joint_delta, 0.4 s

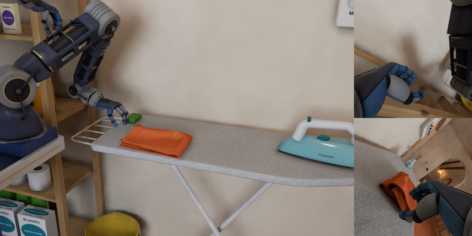R joints 33 56 39 131 82 -93 -4, 551 -299 944, 1 -41 -91, 0 -91 41, 40, tips 12 13 105, 17 66 105, 3 66 105, -11 66 102. L joints -73 -21 -25 126 126 -44 -113, 519 -55 1295, 17 -3 -98, -97 18 -18, 31, tips 12 -18 104, 18 -61 105, 3 -61 105, -11 -61 103. Torso joints 629. Camera -602 -962 1465, 88 32 -36, 35 -94 0

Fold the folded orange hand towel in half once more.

R458557427477468451549511t500494500i500505500m500505500r500507500 L500500500501500501501499t500500500i500501500
